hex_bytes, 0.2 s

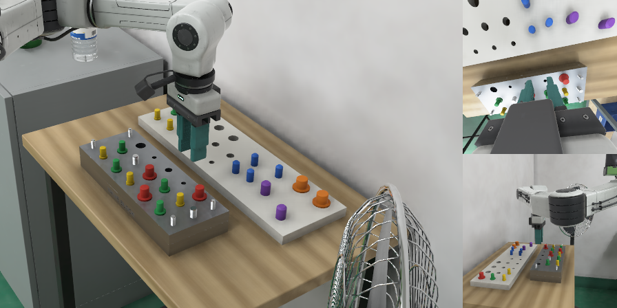R -35 655 1046, 0 100 0, 59 0 -81, 29. Base. Camera 1560, 3 54 84, 100 -5 0

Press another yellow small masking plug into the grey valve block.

8DE5EB805800800800B1C800800800
